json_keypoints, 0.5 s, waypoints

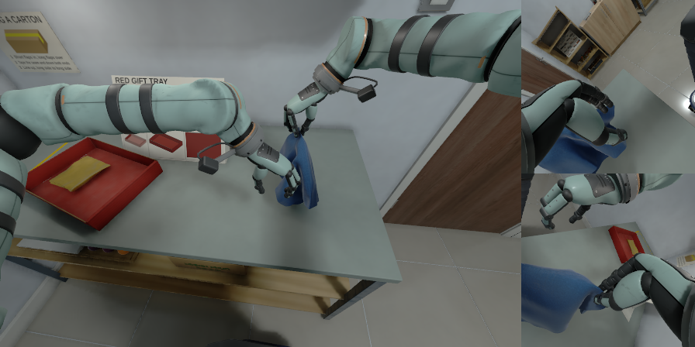R 587 -13 1028, 8 0 -100, -26 97 -2, 1, tips 12 27 105, 17 41 105, 2 40 106. L 436 27 985, -1 1 -100, 0 100 1, 40, tips 13 -13 104, 18 -66 105, 3 -65 105. Base. Head 8 36. Camera 179 12 1313, 67 11 -73, 14 -99 -3
{"right": {"points": [577.7, -13.5, 1148.0, 589.8, -23.4, 1028.6, 584.5, -3.6, 1028.1], "thumb": [12.3, 27.2, 105.2], "index": [17.2, 40.7, 105.0], "middle": [1.7, 40.0, 106.0]}, "left": {"points": [437.1, 26.2, 1104.6, 436.4, 56.9, 984.8, 436.4, -3.2, 984.4], "thumb": [12.6, -13.0, 104.4], "index": [17.7, -65.9, 104.8], "middle": [3.5, -65.5, 105.3]}, "base": [0.0, 0.0, 0.000], "head": [0.138, 0.629]}

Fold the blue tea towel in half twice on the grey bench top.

{"right": {"points": [577.7, -13.4, 1148.1, 589.7, -23.2, 1028.7, 584.6, -3.9, 1028.3], "thumb": [14.4, 50.3, 96.4], "index": [16.0, 26.8, 98.4], "middle": [3.9, 32.1, 101.8]}, "left": {"points": [438.4, 25.7, 1104.2, 437.6, 56.7, 984.4, 437.6, -3.9, 984.1], "thumb": [12.3, -12.7, 104.3], "index": [17.6, -66.0, 105.2], "middle": [3.3, -65.8, 105.3]}, "base": [0.0, -0.1, 0.000]}
